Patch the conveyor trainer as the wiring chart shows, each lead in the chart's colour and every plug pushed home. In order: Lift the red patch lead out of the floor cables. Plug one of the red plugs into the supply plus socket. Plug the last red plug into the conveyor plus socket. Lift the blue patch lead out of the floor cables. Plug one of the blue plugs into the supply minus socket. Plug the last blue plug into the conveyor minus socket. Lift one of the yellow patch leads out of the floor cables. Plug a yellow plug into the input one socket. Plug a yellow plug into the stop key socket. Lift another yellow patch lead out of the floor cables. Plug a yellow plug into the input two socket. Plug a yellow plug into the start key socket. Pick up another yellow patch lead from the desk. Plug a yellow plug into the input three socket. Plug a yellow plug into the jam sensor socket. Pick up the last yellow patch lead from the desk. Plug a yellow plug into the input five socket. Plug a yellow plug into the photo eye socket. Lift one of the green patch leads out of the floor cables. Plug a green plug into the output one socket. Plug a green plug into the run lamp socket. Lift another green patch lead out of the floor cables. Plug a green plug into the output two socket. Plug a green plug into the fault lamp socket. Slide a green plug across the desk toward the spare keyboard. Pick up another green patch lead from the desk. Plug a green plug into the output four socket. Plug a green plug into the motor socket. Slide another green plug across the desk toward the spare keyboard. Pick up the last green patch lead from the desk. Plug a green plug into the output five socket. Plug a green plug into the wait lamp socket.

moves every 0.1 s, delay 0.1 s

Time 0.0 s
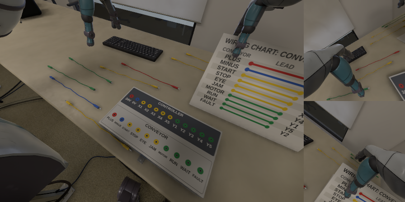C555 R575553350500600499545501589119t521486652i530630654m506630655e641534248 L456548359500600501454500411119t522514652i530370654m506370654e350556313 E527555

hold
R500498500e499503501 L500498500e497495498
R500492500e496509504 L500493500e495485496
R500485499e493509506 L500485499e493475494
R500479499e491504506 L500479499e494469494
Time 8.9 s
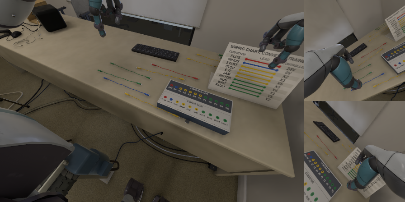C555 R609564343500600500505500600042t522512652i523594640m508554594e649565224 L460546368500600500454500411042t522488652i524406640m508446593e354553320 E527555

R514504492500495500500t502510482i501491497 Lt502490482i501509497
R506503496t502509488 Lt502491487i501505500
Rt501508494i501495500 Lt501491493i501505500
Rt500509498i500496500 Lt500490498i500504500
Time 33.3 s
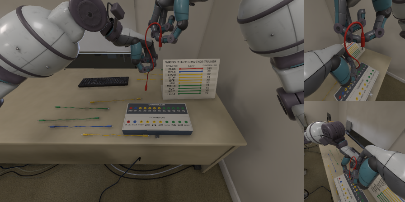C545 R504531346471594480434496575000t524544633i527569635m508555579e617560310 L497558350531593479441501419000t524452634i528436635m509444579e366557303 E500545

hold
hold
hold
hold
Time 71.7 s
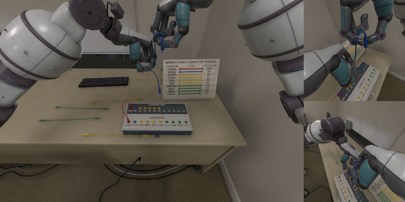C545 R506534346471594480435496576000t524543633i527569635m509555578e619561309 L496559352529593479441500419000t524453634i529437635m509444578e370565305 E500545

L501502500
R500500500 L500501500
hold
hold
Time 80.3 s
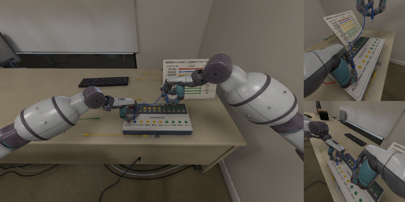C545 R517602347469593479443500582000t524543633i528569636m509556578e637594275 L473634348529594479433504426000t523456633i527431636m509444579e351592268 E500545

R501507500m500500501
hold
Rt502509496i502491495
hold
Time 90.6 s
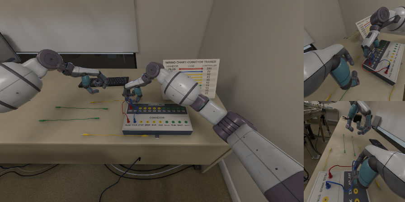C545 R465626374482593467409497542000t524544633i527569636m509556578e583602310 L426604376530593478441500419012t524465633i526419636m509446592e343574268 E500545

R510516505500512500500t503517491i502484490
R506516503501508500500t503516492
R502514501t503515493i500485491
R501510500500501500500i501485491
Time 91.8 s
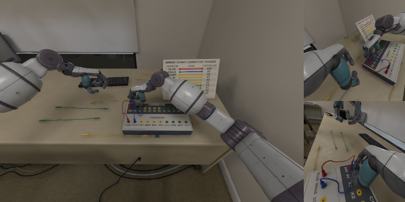C545 R470635376476593472419497559000t523544633i528569636m509556578e589607304 L426604376530593478441500419012t524465633i526419636m509446592e343574268 E500545

R500504500502495499500
R499505501502493499500
R499504501501494499500
R499502500501496499500
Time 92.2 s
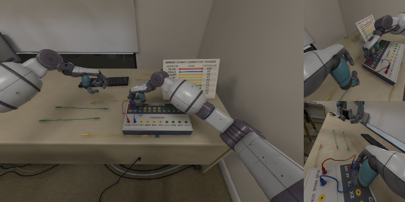C545 R470637376479594472415497553000t523544633i528569636m509556578e588606305 L426604376530593478441500419012t524465633i526419636m509446592e343574268 E500545

hold
hold
hold
hold
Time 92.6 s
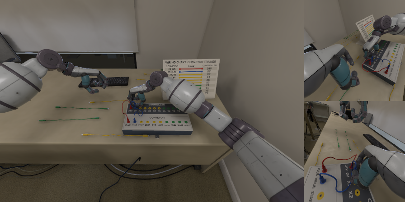C545 R469637376480594473414497551000t523544633i528569636m509556578e587606306 L426604376530593478441500419012t524465633i526419636m509446592e343574268 E500545

R500501500499500500500
R500501500498500501500
R500502499
R500504500
R500506500
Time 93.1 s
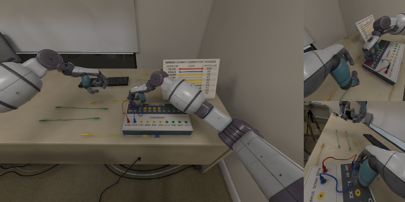C545 R469638376480593471414497551000t523544633i528569636m509556578e587607305 L426604376530593478441500419012t524465633i526419636m509446592e343574268 E500545

R500506500
R501507500
R501508500t503511495i502489494m500500501
R500509500t503513494i502488493
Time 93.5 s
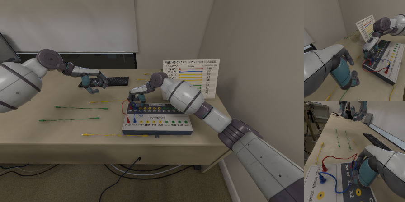C545 R469639376479593471414497551000t524544633i528569636m509556578e587607305 L426604376530593478441500419012t524465633i526419636m509446592e343574268 E500545

R500509500t503515493i502486492
R500510499t503517492i503484491
R500512499t503518491i503483490
R500514499t503519490i503482489
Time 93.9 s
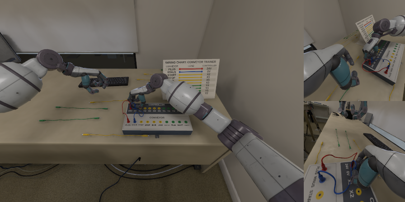C545 R469640376479593471414496551000t524544633i528569636m509556579e586608305 L426604376530593478441500419012t524465633i526419636m509446592e343574268 E500545

R501515500
R500501501
R500501500
hold
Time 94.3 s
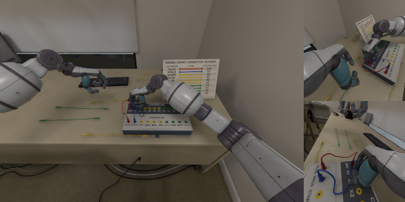C545 R469642377479593471414497551000t525544633i528568635m509556579e586608305 L426604376530593478441500419012t524465633i526419636m509446592e343574268 E500545

hold
L500500500
hold
Rt502518491i502484490
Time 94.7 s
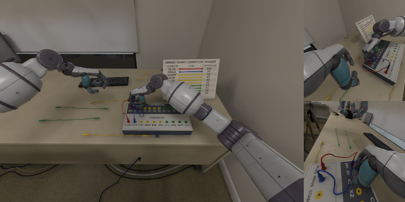C545 R469641376479593471414497551000t524543633i528568636m509556579e586608304 L426604376530593478441500419012t524465633i526419636m509446592e343574268 E500545

R500502499t501508496i501492496 L500503497500499501500
Rt500499500i499500500 L500507492501497502500
Ri499501500 L500514483502494504500
Rt500499500 L500522473502491506500
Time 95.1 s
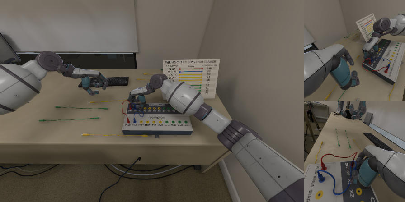C545 R469641376479593471414497551000t524542633i528569636m509556579e586608304 L426607373528594480445499417012t524465633i526419636m509446592e341573264 E500545

R501500500t500499500i500501500 L501528464503488509500
R502497500t500498500i500502500 L502533458504486510500
R505493502t501494501i500507500m500499502 L503536454504485511500
R508489505t500492500i498512499m500499507 L503536453504485511500
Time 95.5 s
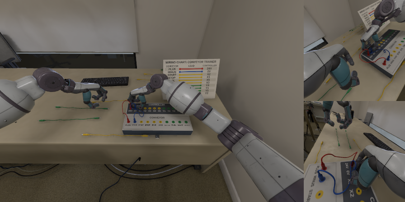C545 R470641376480593471414497551003t524540633i528572636m509556579e587608304 L426619359520597488460497409012t524465633i526419636m509446592e335570253 E500545

R512483509t500494500i498511499m500500507 L503536454504486511500
R515479511t500498500i499505500m500500508 L503537456504486510500
R516471512t500501500i499500500m500500507 L503538462503487509500
R516465511m500499506 L502539469503490508500
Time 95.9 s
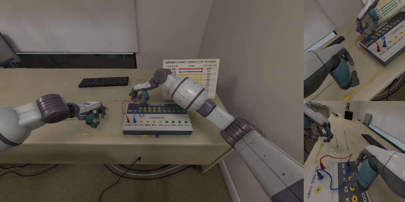C545 R476632380479594471414497551014t524534633i526582635m509555589e590604306 L426636339506600498482499402012t524465633i526419636m509446592e331567239 E500545

R514456510i500499500 L501536480502493506500e503513497
R513450508 L500531489
R516452504499501500500e512476509 L500521496500498502500
R522458500499503500500 L500513498
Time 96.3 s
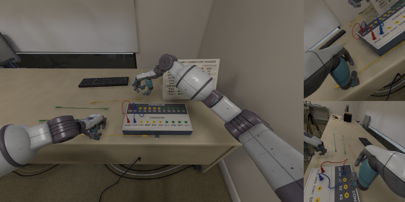C545 R481615383479594471414497551012t524535633i526581635m509554593e592597309 L426648333501600500489500401012t524465633i526419636m509446592e331571238 E500545

R533470495500505499500 L501505500
R543481491501507498500
R551491488501509498500
R555494487501509498500
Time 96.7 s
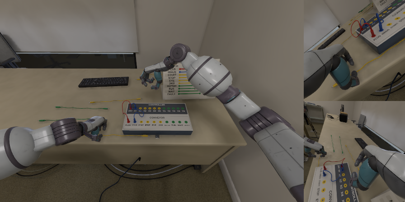C545 R499603380479594475420498560012t524535633i526581635m509554593e608591304 L426650333500600500489500401012t524465633i526419636m509446592e332573238 E500545

R556497487500509498500
R556496488500509498500e545492469
R555497487500509498500e544490467
R556495487501509498500e543489465
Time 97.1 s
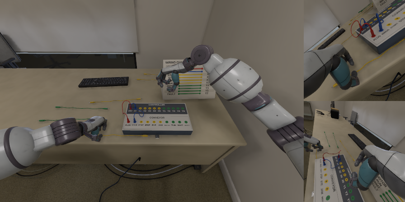C545 R522602375478595479429499570012t524535633i526581635m509554593e627589291 L426650333500600500489500401012t524465633i526419636m509446592e332573238 E500545

R556497486501509498500e540489463
R556496487500510498500
R551497488500509498500
R546497490500508498500
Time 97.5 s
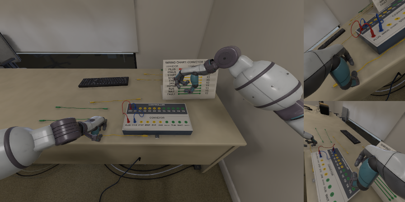C545 R542600370478596483438499578012t524535633i526581635m509554593e639585279 L426650333500600500489500401012t524465633i526419636m509446592e332573238 E500545

R534498492500505498500
R522499495500503499500
R510499498500502500500
R504499500
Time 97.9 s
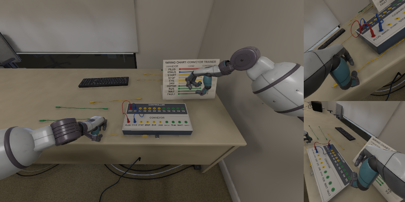C545 R555600367478596485443500582012t524535633i526581635m509554593e648581268 L426650333500600500489500401012t524465633i526419636m509446592e332573238 E500545

hold
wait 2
L500501500
L500503500
L500505500
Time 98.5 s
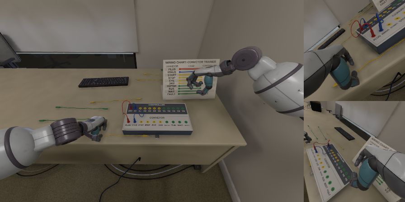C545 R556600367478596485444500583012t524535633i526581635m509554593e649581267 L426650333500600500489500401012t524465633i526419636m509446592e332573238 E500545

L500506499
L500506499
L500506499
L499505500
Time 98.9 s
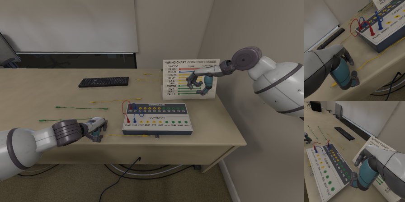C545 R556600367478596485444500583012t524535633i526581635m509554593e649581267 L426652333500600500489500401012t524465633i526419636m509446592e332575238 E500545

L499505500500501500500
L500506500
L500506500
L500505500
